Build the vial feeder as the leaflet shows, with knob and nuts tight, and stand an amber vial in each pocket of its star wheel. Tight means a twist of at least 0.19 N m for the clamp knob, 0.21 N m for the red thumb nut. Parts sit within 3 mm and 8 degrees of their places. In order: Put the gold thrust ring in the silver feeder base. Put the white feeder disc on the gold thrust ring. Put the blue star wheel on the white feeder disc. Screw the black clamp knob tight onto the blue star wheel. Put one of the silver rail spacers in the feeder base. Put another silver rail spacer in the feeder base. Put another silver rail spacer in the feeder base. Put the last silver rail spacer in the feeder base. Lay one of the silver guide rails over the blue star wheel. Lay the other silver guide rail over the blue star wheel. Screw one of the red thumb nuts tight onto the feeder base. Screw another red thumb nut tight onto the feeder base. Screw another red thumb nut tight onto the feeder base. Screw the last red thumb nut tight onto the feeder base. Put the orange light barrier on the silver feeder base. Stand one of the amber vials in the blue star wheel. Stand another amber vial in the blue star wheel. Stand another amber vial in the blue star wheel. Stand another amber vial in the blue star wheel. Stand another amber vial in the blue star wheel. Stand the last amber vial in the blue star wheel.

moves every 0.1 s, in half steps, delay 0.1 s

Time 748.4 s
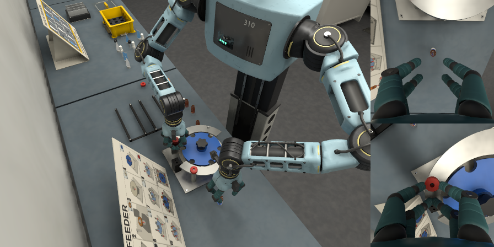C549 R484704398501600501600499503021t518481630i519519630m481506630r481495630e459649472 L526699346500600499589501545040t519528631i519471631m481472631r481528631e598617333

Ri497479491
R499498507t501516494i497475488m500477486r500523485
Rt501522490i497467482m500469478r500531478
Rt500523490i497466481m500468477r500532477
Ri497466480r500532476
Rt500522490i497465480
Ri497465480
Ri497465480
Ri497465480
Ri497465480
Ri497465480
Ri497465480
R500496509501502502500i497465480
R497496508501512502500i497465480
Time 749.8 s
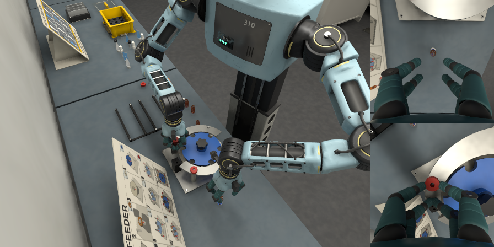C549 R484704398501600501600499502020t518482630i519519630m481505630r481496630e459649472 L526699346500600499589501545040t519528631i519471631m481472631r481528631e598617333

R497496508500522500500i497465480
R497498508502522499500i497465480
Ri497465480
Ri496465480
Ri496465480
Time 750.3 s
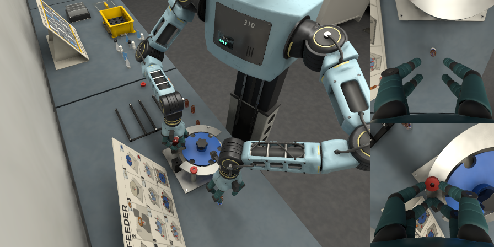C549 R484704398501600501600499491020t518482630i519519630m481505630r481496630e460650472 L526699346500600499589501545040t519528631i519471631m481472631r481528631e598617333

Ri496465480
Ri496465480
R500496509500502500500i496465479
R498496510500512500500i496465479
R496498511500524500500i496465479
R496498511501522502500i496465479
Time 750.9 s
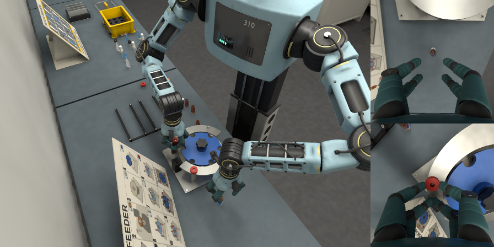C549 R483704398501600501599499487020t518482630i519519630m481505630r481496630e460650473 L526699346500600499589501546040t519528631i519471631m481472631r481528631e598617333

R498498510i496465479
Ri496465479
Ri496465479
Ri496465479
Ri496465479
R500498509502502499500i496465479
R498498510502512499500i496465479
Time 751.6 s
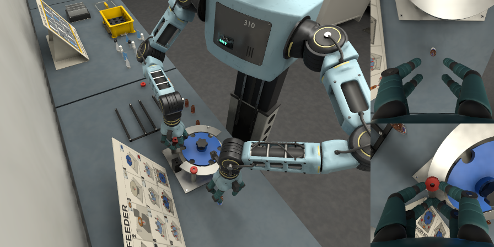C549 R483704398500600500598500479020t518482630i519519630m481505630r481496630e461650473 L526699346500600499589501546040t519528631i519471631m481472631r481528631e598617333

R496498511502524499500i496465479
R497498513500522500500i496465479
Ri496465479
Ri496465479
Ri496465479
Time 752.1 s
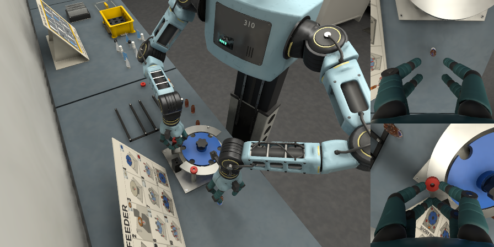C549 R482704398501600500595499468020t518482630i519519630m481505630r481496630e462651474 L526699346500600499589501545040t519528631i519471631m481472631r481528631e598617333

Ri496465479
Ri496465479
R501498511502500499500i496465479
R498498510502512499500i495465479
R498498510502522499500i495465479
R498498510502522499500i495465479
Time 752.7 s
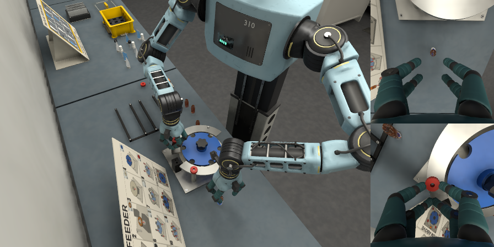C549 R482704398501600500593499464020t518482630i519519630m481505630r481496630e462651474 L526699346500600499589501546040t519528631i519471631m481472631r481528631e598617333

Ri495465479
Ri495465479
Ri495465479
Ri495465479
Ri495465479
R502498508501502502500i495465479
R501498511501512502500i495465479
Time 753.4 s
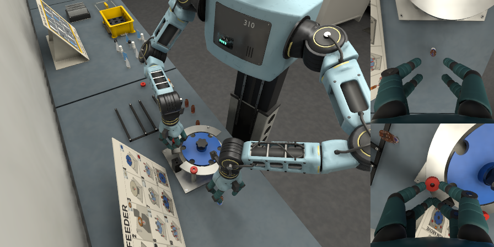C549 R481704398501600500590499456020t518482630i519519630m481505630r481496630e463652474 L526699346500600499589501545040t519528631i519471631m481472631r481528631e598617333

R499498512501522502500i495465479
R499498512502522499500i495465479
Ri495465479
Ri495465479
Ri495465479
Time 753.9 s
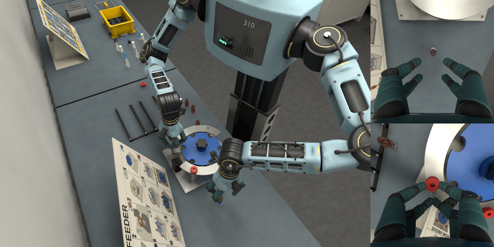C549 R481704399501600500584499446020t518482630i519519630m481505630r481496630e464653475 L526699346500600499589501546040t519528631i519471631m481472631r481528631e598617333

Ri495465479
Ri495465479
R503498510500500500500i495465479
R501498511500512500500i495465479
R499500512500522500500i495465479
R499500512502522499500i495465479
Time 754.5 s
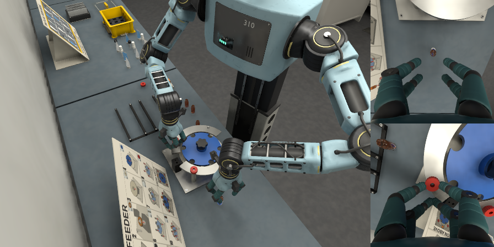C549 R480704399501600500583499444020t518482630i519519630m481505630r481496630e464653475 L526699346500600499589501545040t519528631i519471631m481472631r481528631e598617333

Ri494465479
Ri494465479
Ri494465479
Ri494465479
Ri494465479
R500498504500500500500t501521491i494465479
Ri494465479
